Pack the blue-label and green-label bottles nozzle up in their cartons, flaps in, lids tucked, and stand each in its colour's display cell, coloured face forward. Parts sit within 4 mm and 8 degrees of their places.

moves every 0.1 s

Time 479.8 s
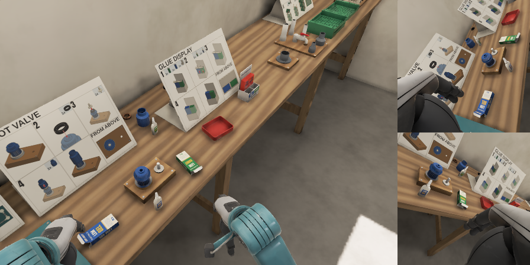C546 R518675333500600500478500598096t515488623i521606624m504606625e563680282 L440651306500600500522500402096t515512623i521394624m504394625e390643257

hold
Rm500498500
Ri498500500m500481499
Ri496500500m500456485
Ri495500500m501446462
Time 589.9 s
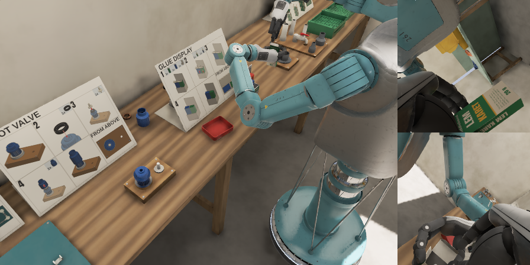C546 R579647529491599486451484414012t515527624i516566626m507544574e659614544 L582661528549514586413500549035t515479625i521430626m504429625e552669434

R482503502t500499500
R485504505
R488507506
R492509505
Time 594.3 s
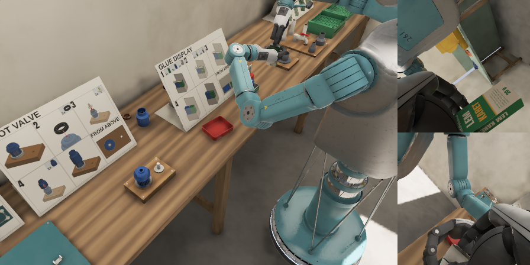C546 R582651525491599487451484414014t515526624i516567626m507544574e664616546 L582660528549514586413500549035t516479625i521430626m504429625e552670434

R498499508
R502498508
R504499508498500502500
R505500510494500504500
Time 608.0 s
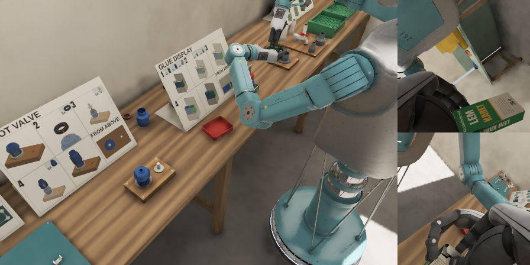C546 R581653527500600505450505413000t515535624i516556626m506543574e660610544 L582661528549514586413500549035t515479624i521430625m504429625e552670434

Rt500501500i500498499
Rt500501499i500497498m500500498
R500502500501500499500t501504499i501496498m500500497
Rm500500497
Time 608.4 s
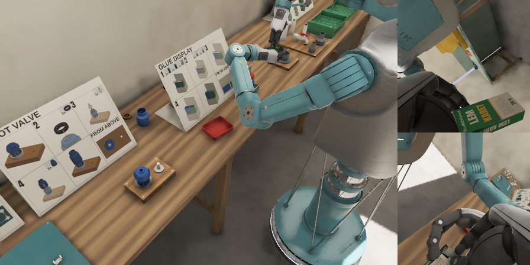C546 R581653527502600508450508414000t515536624i517554625m506544572e660610544 L582661528549514586413500549035t515479624i521430625m504429625e552670434

R501501501i500497500m500500497
hold
R502500501
R501500501
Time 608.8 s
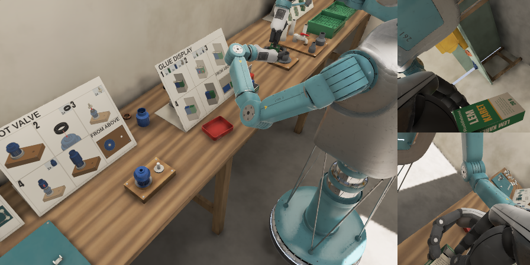C546 R582653527502600508450508414000t515537624i516554626m506544569e660610544 L582661528549514586413500549035t515479624i521430625m504429625e552670434

R501501502
R500501502
R501500502
hold
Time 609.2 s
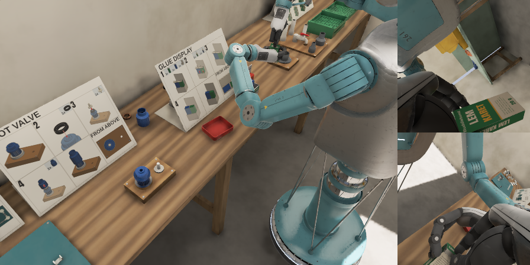C546 R582653528502600508450508414000t515537624i516554626m506544569e660610544 L582661528549514586413500549035t515479624i521430625m504429625e552670434

R501500501
hold
hold
Ri500497499
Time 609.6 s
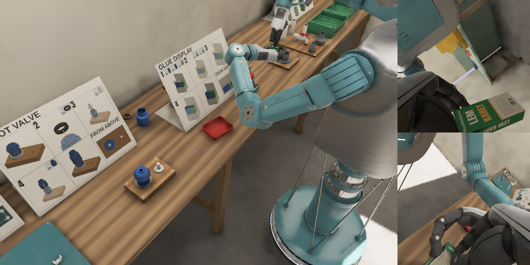C546 R582653528502600508450508414000t515538624i516553625m506544569e660610544 L582660528549514586413500549035t515479624i521430625m504429625e552670434

hold
hold
hold
R500500500501500500500t500501500
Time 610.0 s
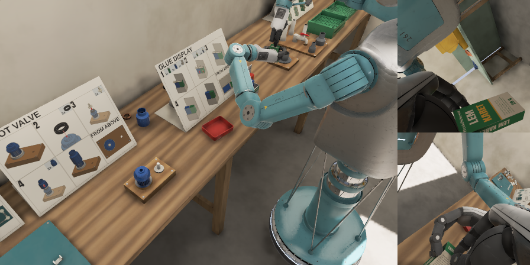C546 R582653528502600508450508414000t515539624i517552625m506544569e660610544 L582660528549514586413500549035t515479624i521430625m504429625e552670434

R500499501
R500500500500500500500
R500500499499500500500
Ri500498500
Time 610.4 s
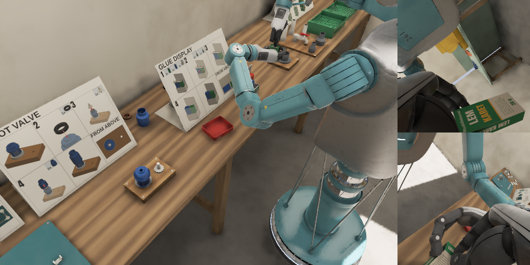C546 R582653528502600508450508414000t515539624i517552625m506544569e660610544 L582660528549514586413500549035t515479624i521430625m504429625e552670434

R500500500
Rt500502499
Ri500497499
R500500501t500503500
R500500502
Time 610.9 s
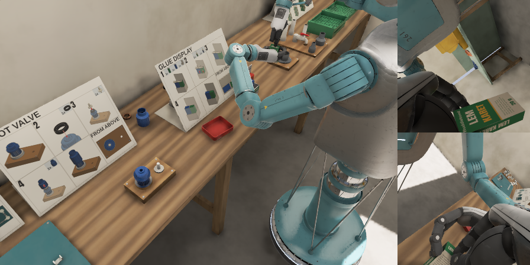C546 R582653528502600508450508414000t515538624i517551625m506544569e660610544 L582660528549514586413500549035t515479624i521430625m504429625e552670434

R501500502500499501500
R501501501
R500501501t500503499i500497499
hold
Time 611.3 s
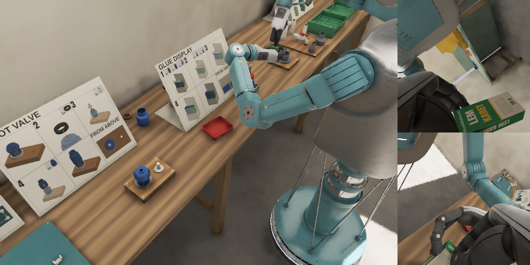C546 R582653529501600508451507413000t515539624i517551625m506544569e661610544 L582661528549514586413500549035t515479624i521430625m504429625e552670434

hold
hold
R499499499
R499497497
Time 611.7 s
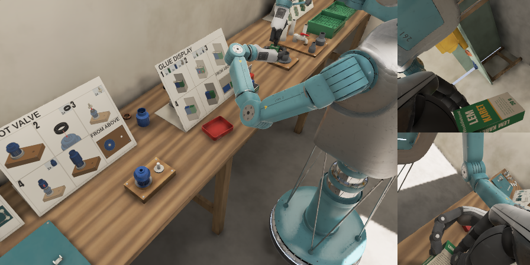C546 R582652529501600508451507413000t515539624i517551625m506544569e660610544 L582660528549514586413500549035t515479624i521430625m504429625e552670434

R498494496
R497492496502501499500
R496489493506501496500
R496488492509500495500
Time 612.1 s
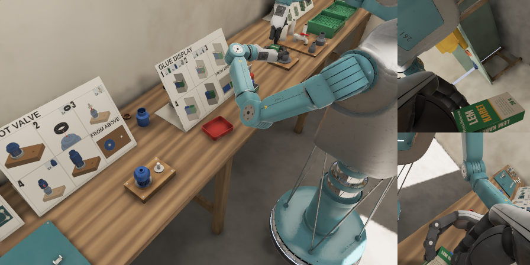C546 R581649526505599514451514414000t515539624i517551625m506544569e658607543 L582660528549514586413500549035t515479624i521430625m504429625e552670434

R497493494506500497500
hold
hold
hold
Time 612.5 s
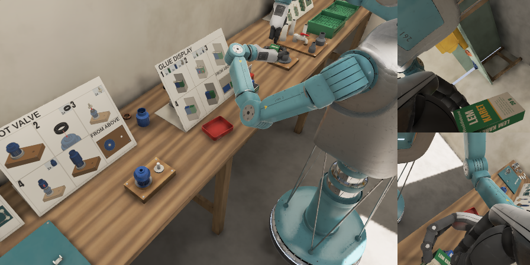C546 R581647526506598517451518415000t515539624i517551625m506544569e656604541 L582661528549514586413500549035t515479624i521430625m504429625e552670434

R502504503
R503508507
R504510508
R503509506
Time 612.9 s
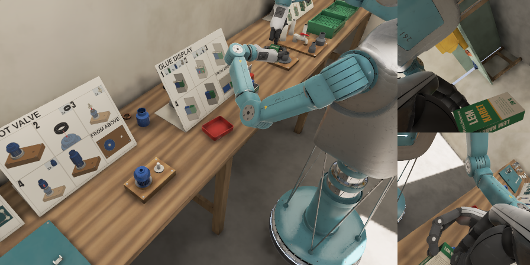C546 R582651528506598517451518415000t515539624i517551625m506544569e657606542 L582661528549514586413500549035t515479624i521430625m504429625e552670434

R502507504
R502505503
R501503502
R501502501
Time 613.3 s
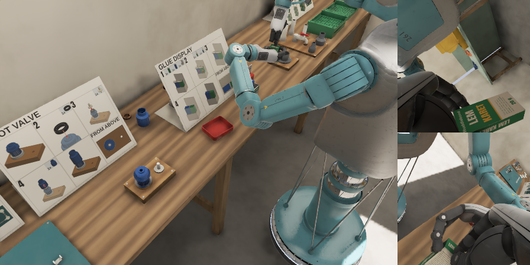C546 R582652529506598517451518415000t515539624i517551625m506544569e658607543 L582661528549514586413500549035t515479624i521430625m504429625e552670434

Ri501496499
R501502501
hold
Lt501487498m501505499
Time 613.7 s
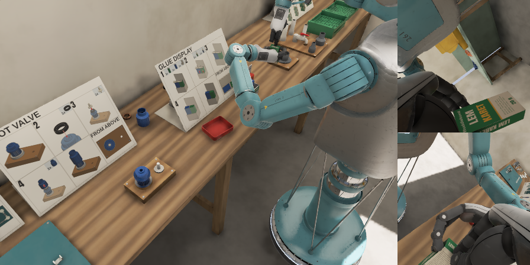C546 R582652529506598517451518415000t515539624i517551626m506544569e658607543 L583661528549514586413500549035t515479624i521430625m504428625e552670434

R500502500501500500500
hold
Rt500504499
R501501500500500500500
R501499501498500501500t501501500i500499500m500500501
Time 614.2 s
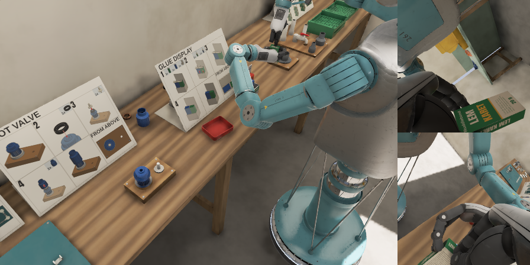C546 R582653529506598518451518415000t515539624i517551625m506544569e659607543 L582661528549514586413500549035t516479624i521430625m505429625e552670434

R501498500497500501500t500497500i499505500m500500503
R500495498t500495500i498510501m500500505
R498491494t500495500i498512501
R496487491i498511501e496490497
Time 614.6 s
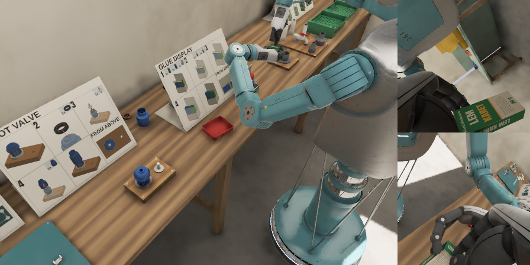C546 R582650528505599515451515414000t515535624i516555627m506543574e659607543 L582660528549514586413500549035t516479624i521430625m505429625e552670434

R495486490i499508500e496490496
R496491494i499506500e497495497
Ri499505500e497497498
Ri499505499
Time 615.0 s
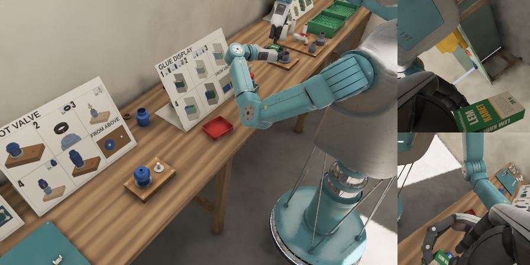C546 R581647526505599515451516414002t515533624i516558627m506544574e657604542 L582660528549514586413500549035t516479624i521430625m505429625e552669434

hold
Ri500500498
hold
R500497500 L497499499500499500500
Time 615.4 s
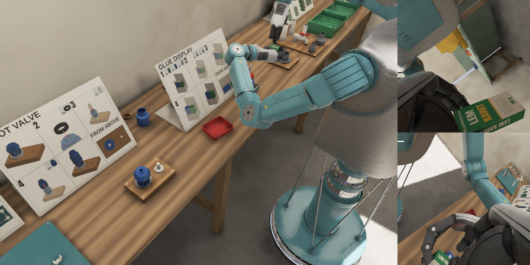C546 R581647526505599515451516414004t515533625i515560626m506544575e657604542 L582661528549514586413500549035t516479624i521430625m505429625e552669434

R500488500 L479493495501494499500
R500479501 L459486491503488497500
R500484500 L450483488504485496500
R500494500 L451482487504485496500
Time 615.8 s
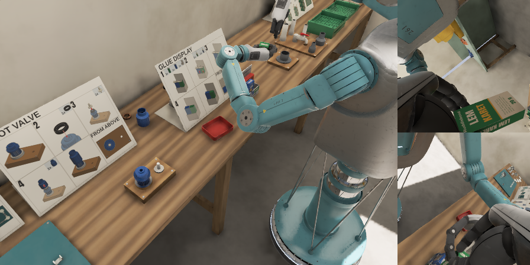C546 R581641526505599515451515414003t515533625i516560626m506544575e657601541 L568655525536509593407502536035t516479624i521430625m505429625e548669427

L452481486504485497500
L452478486505485497500e493500480
L454476486507485497500
L456474487509484498500
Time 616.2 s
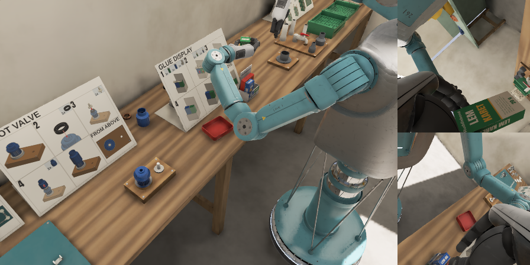C546 R581640526505599515451515414003t515533625i516560626m506544575e657601541 L546646519515501599401504515035t516479624i521430625m505429625e545669418

L458472486511484499500
L460470483512485499500
L463469483512485499500
L464469485512485500500
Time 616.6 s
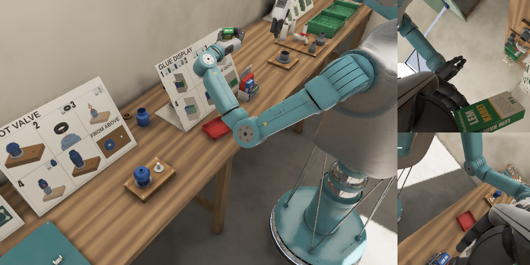C546 R581640526505599515451515414003t515533625i516560626m506544575e657601541 L528633512492485598400505493035t516479624i521430625m505429625e544669412

L466469484513485500500e504504497
L469469483513485500500e506506499
L472471481513485500500
L473472480513485500500
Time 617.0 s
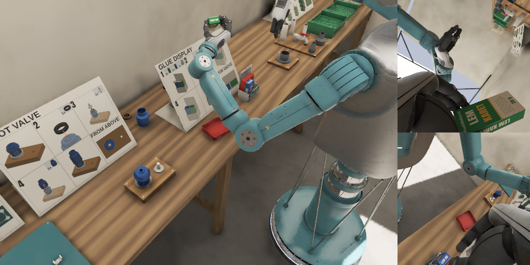C546 R581640526505599515451515414003t515533625i516560626m506544575e657601541 L514619504471467590404508472035t516479624i521430625m505429625e545670410

L474473479513485500500
L474473479513485501500
L476474479513485500500
L477475478513484500500
